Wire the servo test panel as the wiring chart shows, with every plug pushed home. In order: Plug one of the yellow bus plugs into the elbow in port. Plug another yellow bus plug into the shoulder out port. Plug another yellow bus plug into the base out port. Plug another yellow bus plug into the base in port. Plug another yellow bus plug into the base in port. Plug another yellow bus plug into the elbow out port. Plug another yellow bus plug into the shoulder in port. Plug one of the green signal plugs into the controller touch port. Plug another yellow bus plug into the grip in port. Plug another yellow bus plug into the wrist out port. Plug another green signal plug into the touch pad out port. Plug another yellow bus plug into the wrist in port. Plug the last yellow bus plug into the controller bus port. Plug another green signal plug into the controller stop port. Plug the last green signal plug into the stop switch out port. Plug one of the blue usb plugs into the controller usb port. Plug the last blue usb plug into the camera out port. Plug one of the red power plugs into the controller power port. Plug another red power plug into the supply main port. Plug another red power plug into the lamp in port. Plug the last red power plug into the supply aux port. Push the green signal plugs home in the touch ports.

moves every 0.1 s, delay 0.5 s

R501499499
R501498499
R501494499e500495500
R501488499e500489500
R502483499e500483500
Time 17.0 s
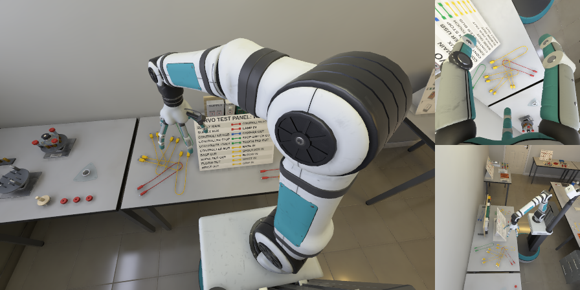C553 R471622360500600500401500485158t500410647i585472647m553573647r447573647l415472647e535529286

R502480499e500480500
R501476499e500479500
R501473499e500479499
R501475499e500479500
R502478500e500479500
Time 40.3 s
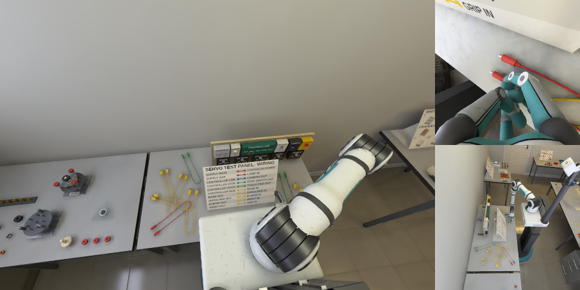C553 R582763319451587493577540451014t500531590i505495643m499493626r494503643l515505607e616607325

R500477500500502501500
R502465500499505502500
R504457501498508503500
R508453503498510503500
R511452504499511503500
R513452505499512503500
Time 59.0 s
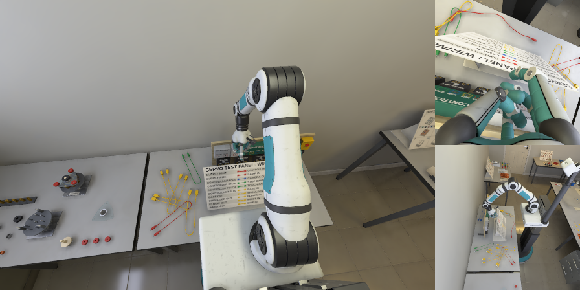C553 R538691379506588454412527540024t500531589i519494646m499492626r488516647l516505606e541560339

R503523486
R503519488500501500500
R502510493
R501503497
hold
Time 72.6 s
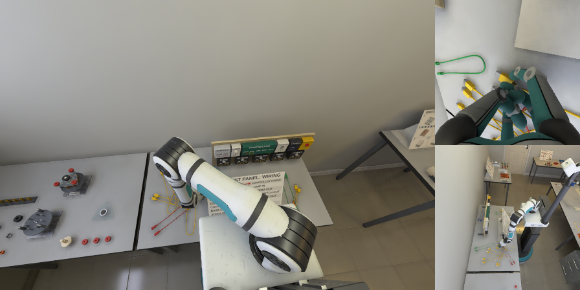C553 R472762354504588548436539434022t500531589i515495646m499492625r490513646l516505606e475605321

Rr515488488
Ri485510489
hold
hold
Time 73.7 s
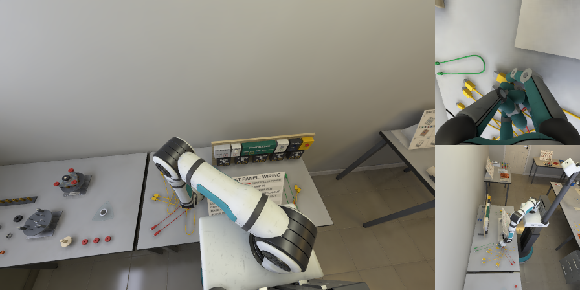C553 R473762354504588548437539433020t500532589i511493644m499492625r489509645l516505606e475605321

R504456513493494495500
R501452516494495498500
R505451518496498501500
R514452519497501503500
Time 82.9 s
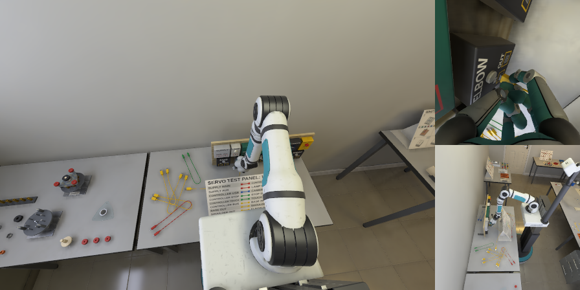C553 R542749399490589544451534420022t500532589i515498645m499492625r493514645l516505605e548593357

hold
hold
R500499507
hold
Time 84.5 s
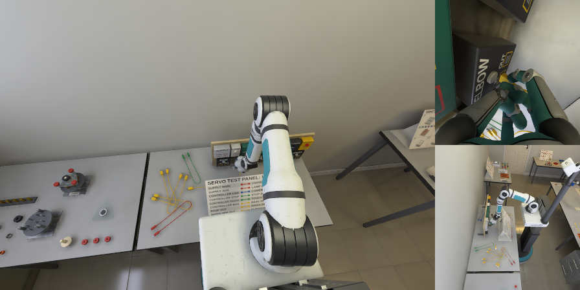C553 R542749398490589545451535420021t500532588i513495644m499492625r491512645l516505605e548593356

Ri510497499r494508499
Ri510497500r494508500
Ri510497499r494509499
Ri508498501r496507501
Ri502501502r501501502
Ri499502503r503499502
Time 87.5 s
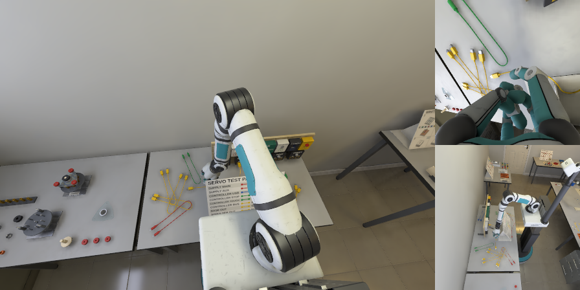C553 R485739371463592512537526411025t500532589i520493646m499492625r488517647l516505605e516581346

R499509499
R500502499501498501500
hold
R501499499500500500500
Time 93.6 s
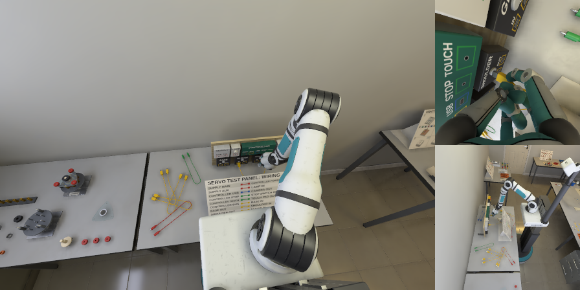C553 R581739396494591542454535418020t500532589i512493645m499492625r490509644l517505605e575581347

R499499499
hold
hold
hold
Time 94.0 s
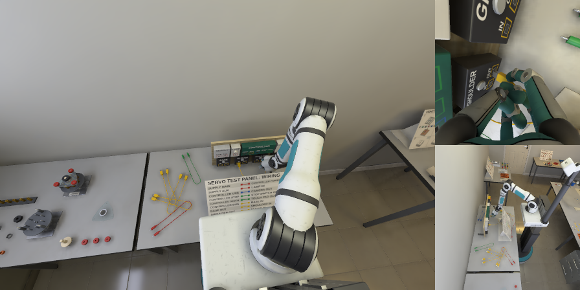C553 R583747397495590544452537420020t500532589i512493645m499491625r490509644l517505605e579591349

R500501500
R500504500
R499505500
R499504500
R500503500
R500502499
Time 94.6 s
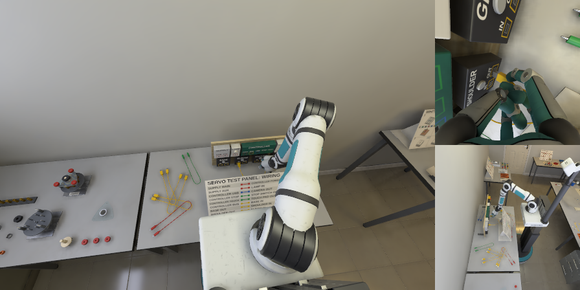C553 R583747397495590544452537420020t500532589i512493645m499492625r490509644l517505605e578591350

R499501500
R499500501
R500499502
R500499502
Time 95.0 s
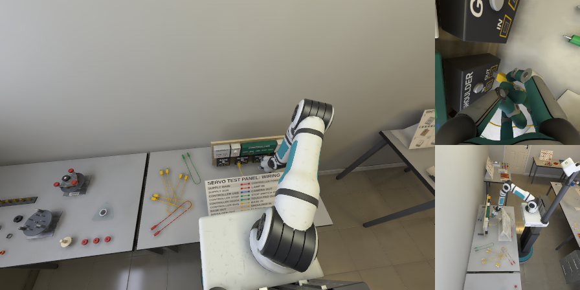C553 R583749398495590544452537420020t500532589i512493645m499491625r490509644l517505605e578593350

R500499502
R499498502
R499498502
R500499502
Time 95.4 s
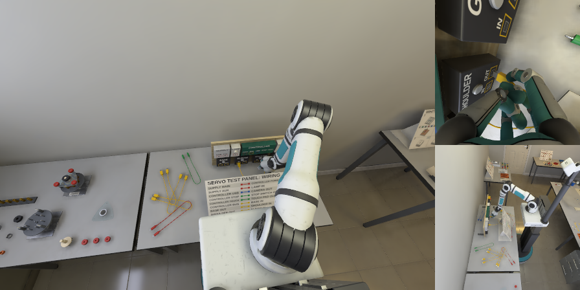C553 R583750398495590544452537420020t500532589i512493645m499492625r490509644l517505605e578594351

R500499502
R500499502
R500499502
hold
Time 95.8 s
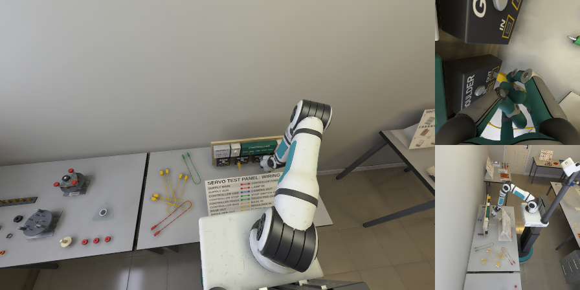C553 R583750399495590544452537420020t500532589i512494645m499491625r491509644l517505605e578594351

hold
hold
hold
hold
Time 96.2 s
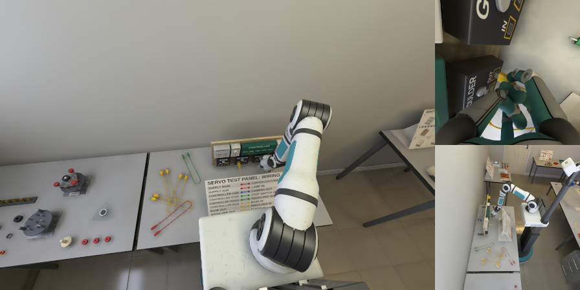C553 R583750400495590544452537420019t500532588i512494645m499492625r492510644l517505605e578594351

hold
hold
hold
hold
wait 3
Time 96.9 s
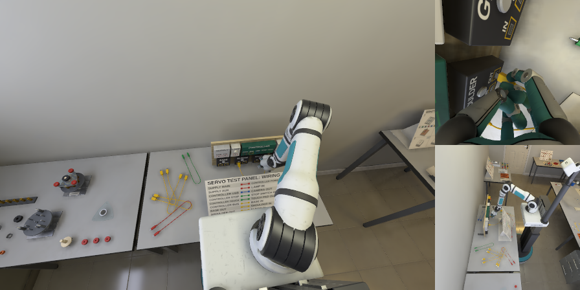C553 R583750401495590544452537420019t500532588i512494645m499491625r492509644l517505605e577594351

hold
R499500500
R499500501
R499500501
R499500502
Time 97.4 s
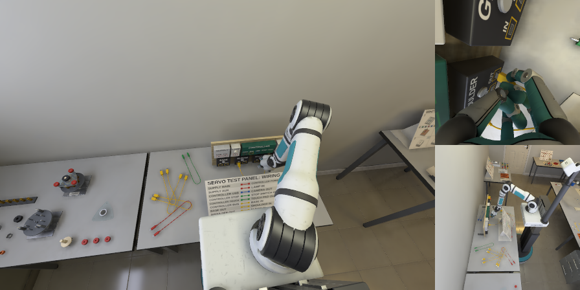C553 R583750400495590544452537420019t500532589i512493645m499491625r492509644l517505605e577594351

R499499503
R499497504
R499497505
R499498505
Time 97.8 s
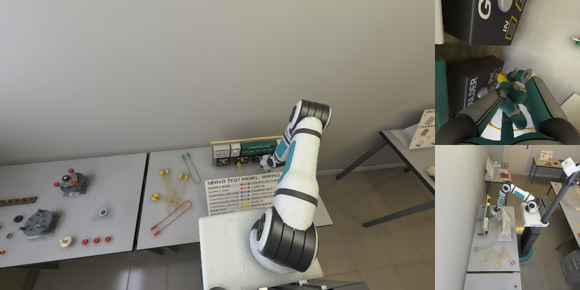C553 R583750401495590544452537420019t500532588i512494645m499491625r492509643l517505605e577594351

R499498506
R500498507
R500499507
R499499507
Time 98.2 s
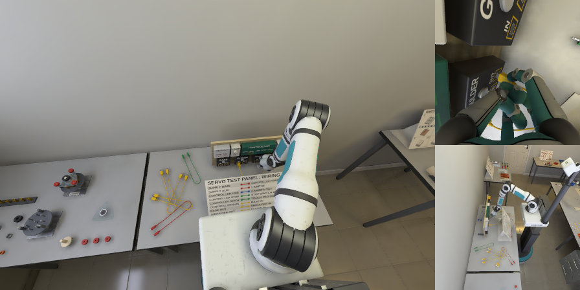C553 R582750401496590544452536420020t500532589i514494645m499491625r493510644l517505605e577594352

R499498508
R499498509
hold
hold
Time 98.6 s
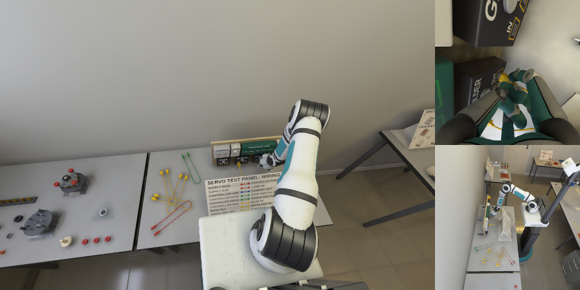C553 R582749402496590543452536420020t500532589i515496646m499491625r494512644l517505605e576594352

hold
hold
hold
R500499506
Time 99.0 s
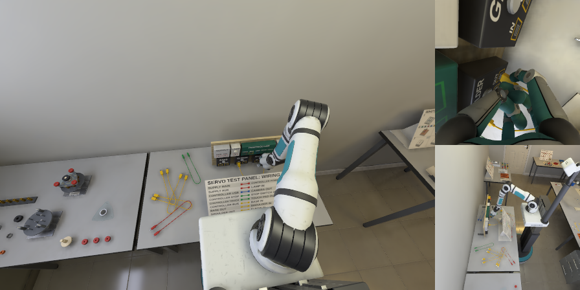C553 R582749403496590543452536420021t500532589i517498646m499491625r495514644l517505605e576594352

R501499506
R501498506
R501498507
hold
R500499506
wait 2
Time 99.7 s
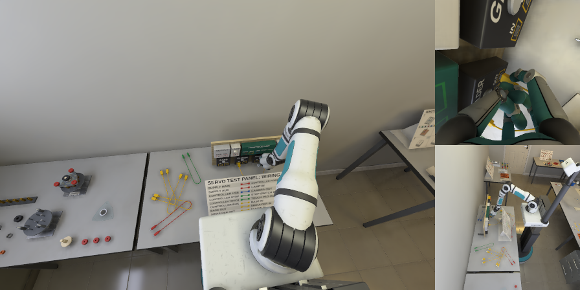C553 R582749403496590543452536420021t500532588i516498646m499491625r495514644l517505605e576594352

hold
hold
hold
hold
R500499501
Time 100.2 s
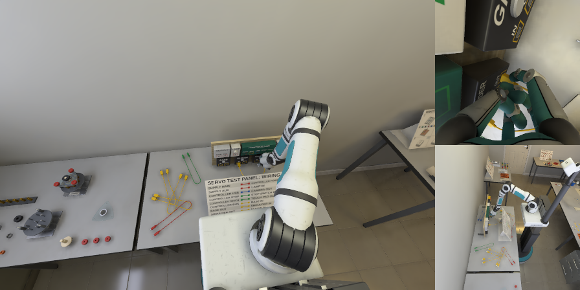C553 R582749404496590543452536420021t500532589i516497646m499491625r495513644l517505605e576594352

R500499498
R501500496
R501499495
hold
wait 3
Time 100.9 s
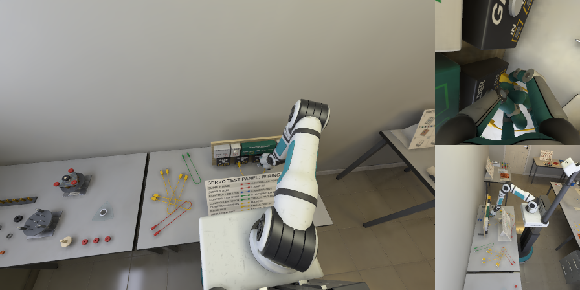C553 R582749403495590544452536420021t500532589i515496646m499491625r493512644l517505605e576594352

hold
Ri510497500r494508500
hold
Rr494509499
Ri506498500m489492482r495508500
R499500499i500501501r500502502
Ri498502501r502499503
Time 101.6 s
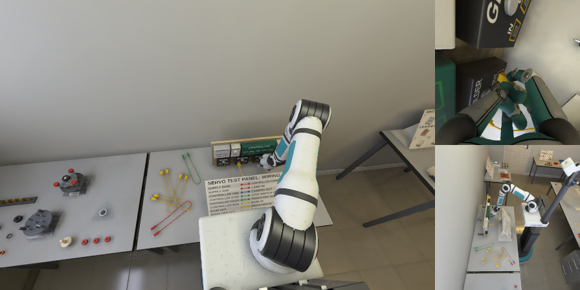C553 R583749402495590544452537420020t500532588i513493645m499491625r491510644l517505605e577594351

Ri497503501r503497502
Rr503497501
Ri498501501
hold
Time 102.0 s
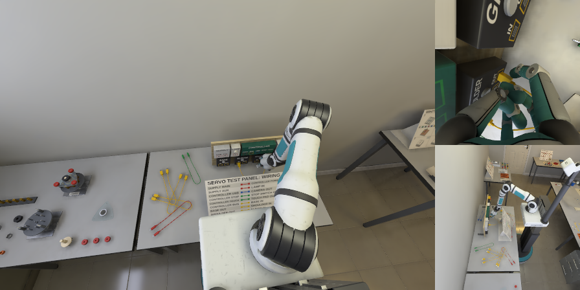C553 R583749402495590544452537420027t500532589i522491645m499491625r485518643l517505605e577594351

hold
R500490497
R499480494
R492471491499500502500
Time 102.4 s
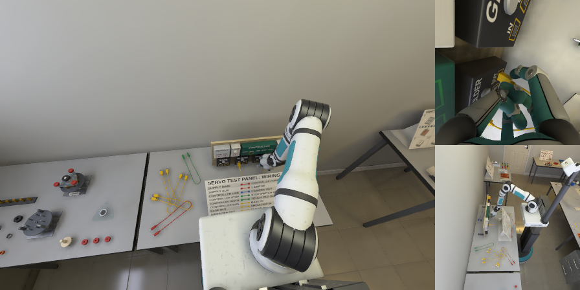C553 R582749402495590544452537420026t500532588i520493646m499491625r487517646l517505605e577594351

R481468489498500503500
R465473487496500504500
R452483487494500505500
R447491489494499505500
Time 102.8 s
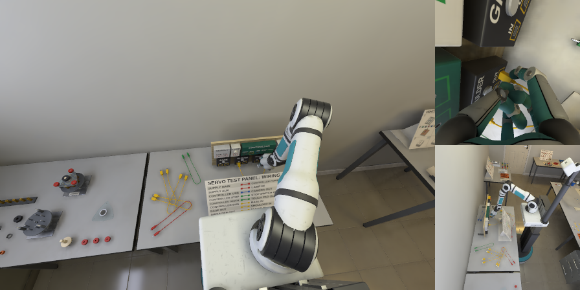C553 R582746401495590544452537420025t500532589i519493647m499491625r488516646l517505605e577592350

R446495489494499504500
R447498486493499503500
R447500485493499503500
R447500486494500502500
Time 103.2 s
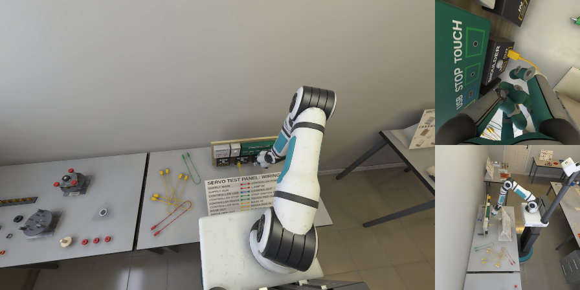C553 R571735396491591540450531419025t500532588i519493647m499491625r488516646l517505605e571580348

R447498489494499501500
R447497492495498500500
R447497495497498499500
R447498494498498498500
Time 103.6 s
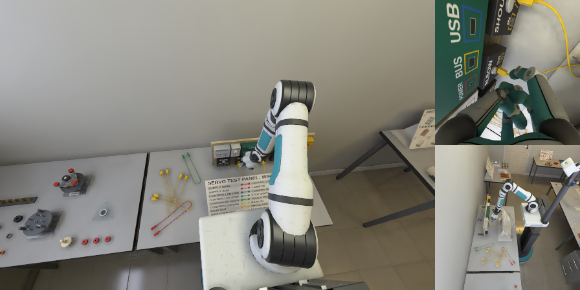C553 R548733391486594531450520416025t500532589i519493647m499491625r488516646l517505605e557575349

R447499492498498497500
R448500490498498497500
R451500491499499497500
R467500492499500498500
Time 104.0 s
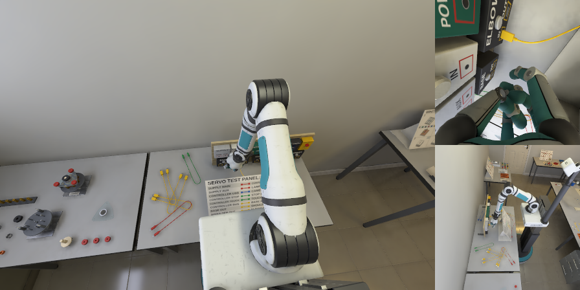C553 R524733387486596523451513414025t500532589i519493647m499491625r488516646l517505605e539573348

R485500495500500499500
R494500497
R494499498501500500500
R493499497501500499500
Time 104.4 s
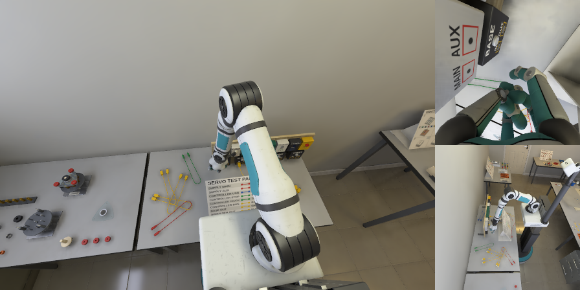C553 R501732384490597520454513412025t500532588i519493647m499491625r488516646l517505605e521574344

R493499496
R493500497501501499500
R493500497
R493499497
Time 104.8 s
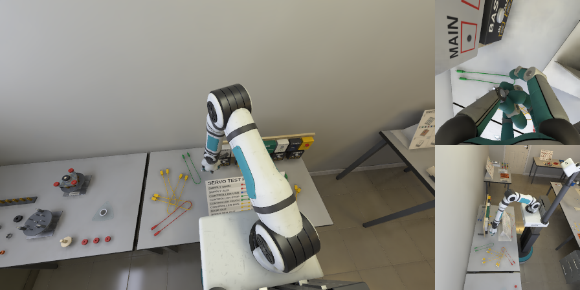C553 R493733383492598519454514412025t500532589i519493647m499491625r488516646l517505605e513575342

R494499497501500500500
R494499497501500499500
R493499497
R484499496501501499500
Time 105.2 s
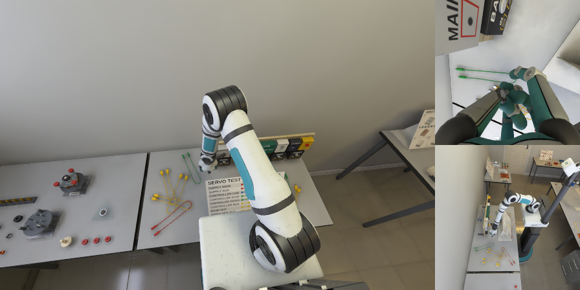C553 R490733382494598520454515412025t500532588i519493647m499491625r488516646l517505605e511575340

R467500493503503497500
R453500490504504496500
R448501490505505497500
R449503491507508497500
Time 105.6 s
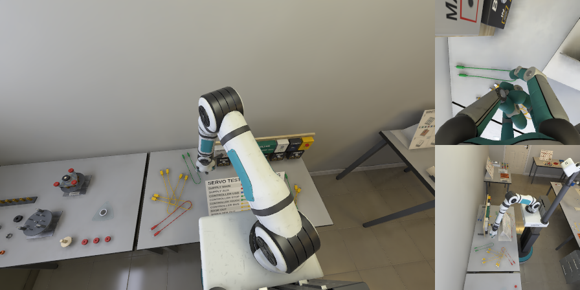C553 R486733381495598520454516413025t500532589i519493647m499491625r488516646l517505605e508575339

R450506492508510498500
R452509494509511499500
R456513497510513500500
R461516499510513501500
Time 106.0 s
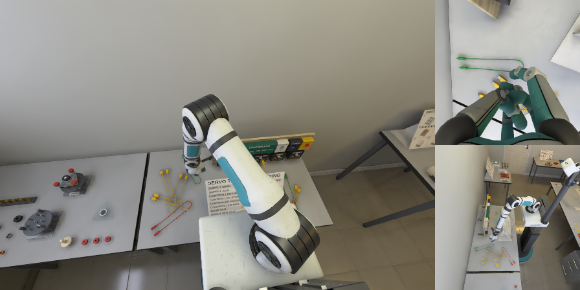C553 R470733379500597525451522416025t500532588i519493647m499491625r488516646l517505605e498577334

R468518500510512502500
R476517501508510503500
R482513501506506503500
R488508501504503503500
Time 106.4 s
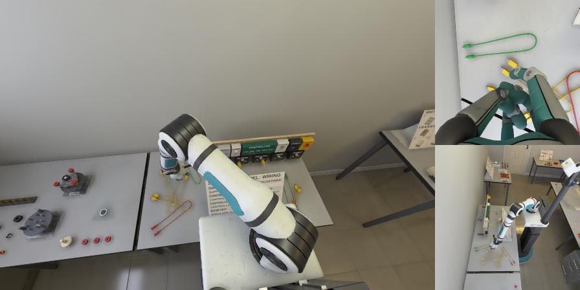C553 R449737377508593536439533428025t500532589i519493647m499491625r488516646l517505605e484586325

R495504500
hold
R501498499500500500500
hold
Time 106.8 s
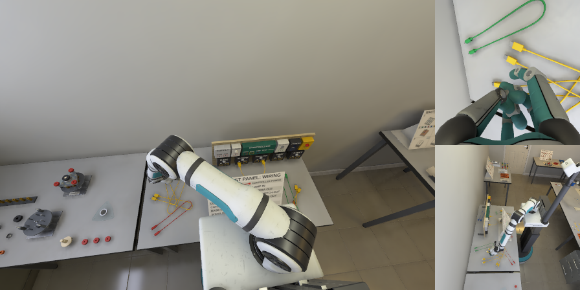C553 R436744377513588546427539444025t500532588i519493647m499491625r488516646l517505605e475601319

hold
hold
hold
hold
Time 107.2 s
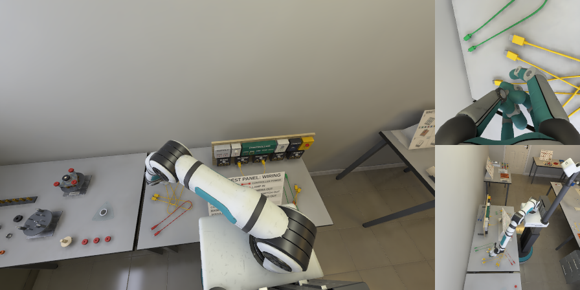C553 R433746378512587548426539446025t500532589i519493647m499491625r488516646l517505605e473606318

R502498500
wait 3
R507499497500499500500
R514499495
R522499492500498500500
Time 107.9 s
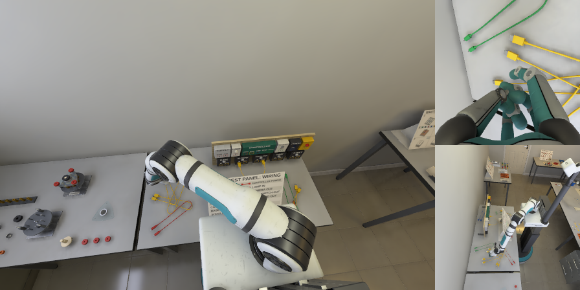C553 R433746378512587548426540446025t500532588i519493647m499491625r488516646l517505605e474605318

R527499490500497500500
R530501489499497499500
R530504490499497499500
R522508495499497500500
R513510499499497501500
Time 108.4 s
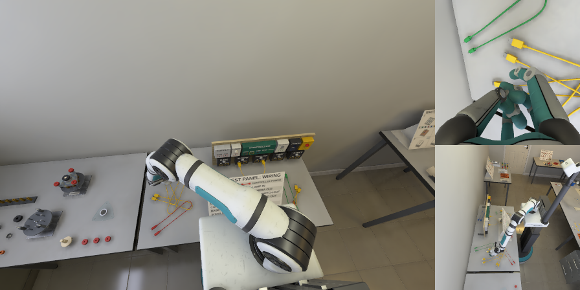C553 R436746377512587548426540445025t500532589i519493647m499491625r488516646l517505604e474604319

R506507500499498501500
hold
hold
hold
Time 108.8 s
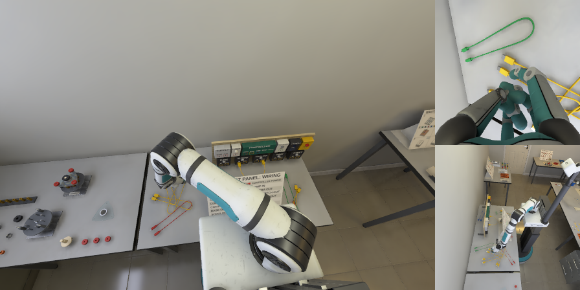C553 R448747373510587547429540442025t500532588i519493647m499491625r488516646l517505605e476598320

hold
R503505506501501500500
R504511513501502500500
R504518515500503501500
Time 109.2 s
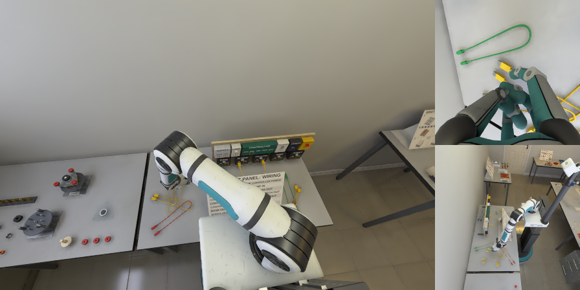C553 R451750373508588546431538439025t500532589i519493647m499491625r488516646l517505604e477600322

R504522514500502501500
R503521509
R502515503
R501507499
hold
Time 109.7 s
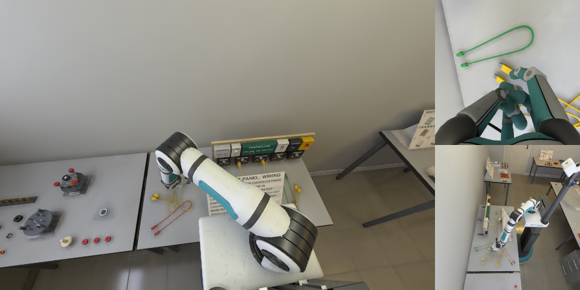C553 R452753376509588547430539440025t500532588i519493647m499491625r488516646l517505605e477603324

hold
hold
hold
Ri487505496r508489496
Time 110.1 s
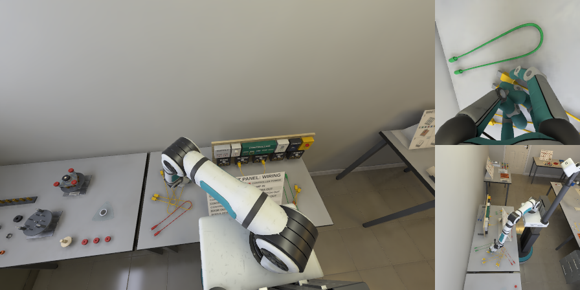C553 R452762380509588546428538442025t500532589i519493647m499491625r488516646l517505605e478612326

Ri483506491r510486492
Ri482506490r510486492
Ri481508487r512485488
Ri483509488r514486488
hold
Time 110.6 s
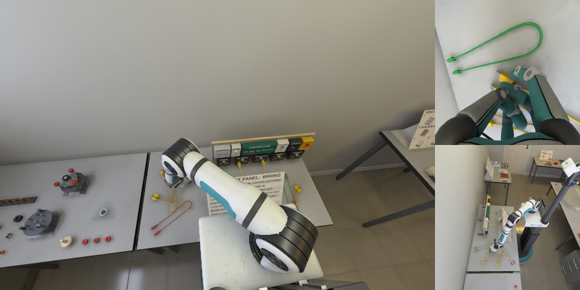C553 R452762380509588547428538442025t500532588i519493647m499491625r488516646l517505605e478613326

Rr515488489
hold
hold
R501489500499499499500
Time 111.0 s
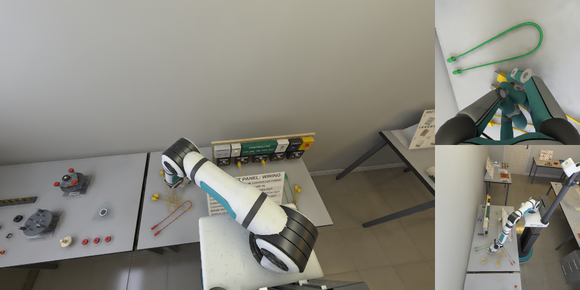C553 R452762380509588547428538442021t500532589i512493645m499491625r489509645l517505604e478613326

R501478502497497498500
R503472512495493497500
R505472524494488497500
R508480538494486500500
R510488546495485502500
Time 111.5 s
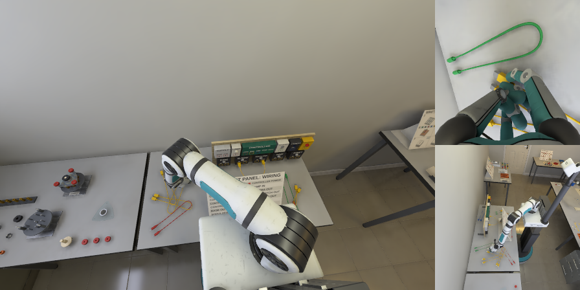C553 R452762380509588547428538442021t500532588i512493645m499491625r490509645l517505605e478613326

R517488545497485502500
R524483535497485502500
R527478508496485501500
R528476481494485500500
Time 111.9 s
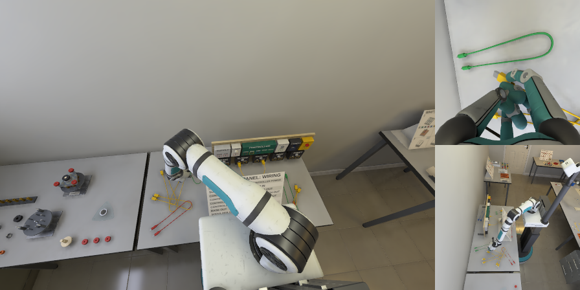C553 R453752386508591542437537432021t500532589i512493645m499491625r490509645l517505605e482603330

R525476464494487500500
R523478459494491501500
R529483460494495502500
R536487465494499503500
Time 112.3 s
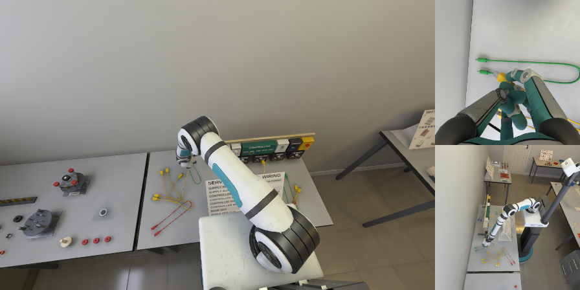C553 R459746404496593536453530417021t500532588i512493645m499491625r490509645l517505605e494600339

R531492477
R521496489498501501500
R515499494500502501500
R514499494
